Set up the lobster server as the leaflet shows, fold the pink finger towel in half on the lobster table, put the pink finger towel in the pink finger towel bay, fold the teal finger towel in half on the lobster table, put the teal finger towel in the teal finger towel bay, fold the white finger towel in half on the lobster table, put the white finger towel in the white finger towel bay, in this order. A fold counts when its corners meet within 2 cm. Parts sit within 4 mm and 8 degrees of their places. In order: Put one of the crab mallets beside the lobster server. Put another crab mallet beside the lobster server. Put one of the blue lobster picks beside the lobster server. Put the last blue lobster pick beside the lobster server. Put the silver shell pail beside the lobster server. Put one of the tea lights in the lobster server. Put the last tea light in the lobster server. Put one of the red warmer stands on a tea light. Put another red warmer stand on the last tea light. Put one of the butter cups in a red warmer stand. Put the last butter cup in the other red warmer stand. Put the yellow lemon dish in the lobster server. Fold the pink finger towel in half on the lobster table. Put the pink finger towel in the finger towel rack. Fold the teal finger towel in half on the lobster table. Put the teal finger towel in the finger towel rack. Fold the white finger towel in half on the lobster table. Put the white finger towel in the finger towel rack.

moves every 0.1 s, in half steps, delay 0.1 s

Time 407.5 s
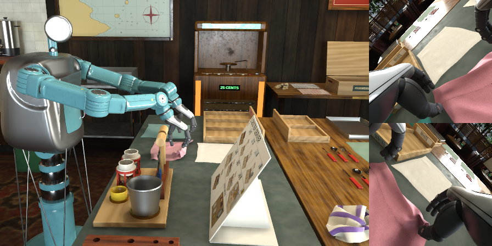C517 R493636618491600501600509500035t515521624i521572625m504572625e417578570 L502636663492600500401492510036t515479624i521428625m504428625e424585712

hold
hold
hold
R494502500 L500504500
R487504502 L498508501
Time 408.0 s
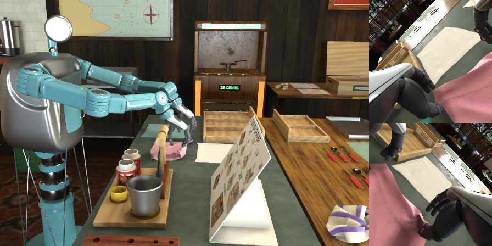C517 R492636618491600501600509500035t515521624i521572625m504572625e417578570 L502636663492600500401492510036t515479624i521428625m504428625e424585712

R480508504 L495514503
R473510506 L495518503
R471510506 L495520503501500498500
R473510506 L495520503
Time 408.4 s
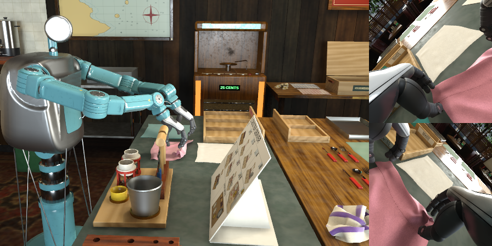C517 R487638619491600501600509500035t515521624i521572625m504572625e416579567 L501639664492600501401492510036t515479624i521428625m504428625e423587713

R475514505 L495520503
R477520506 L498522501
R482524503 L498520499502500501500
R489526503e497506497 L498520499
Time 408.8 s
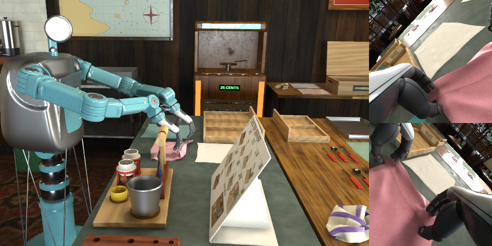C517 R483642620491600501600509500035t515521624i521572625m504572625e415582565 L500644664493600501401492510036t515479624i521428625m504428625e423589713

R496524501 L500518500
R500520500 L499516502
R500518500 L500510500
R500512500 L500508500
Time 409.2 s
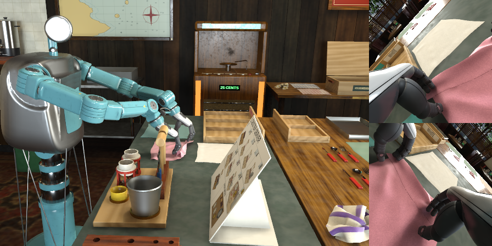C517 R482646620491600501600509500035t515521624i521572625m504572625e414583565 L500647664492600502401492510036t515479624i521428625m504428625e422591712

R500506500
hold
hold
hold
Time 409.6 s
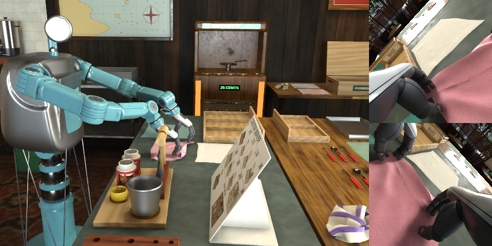C517 R482647620491600501600509500035t515521624i521572625m504572625e414584565 L500647664492600502401492510036t515479624i521428625m504428625e422591712

R500502500
R500504500 L500502500
R500506500 L500506500
R500506500 L498508499
R498506501 L498508499
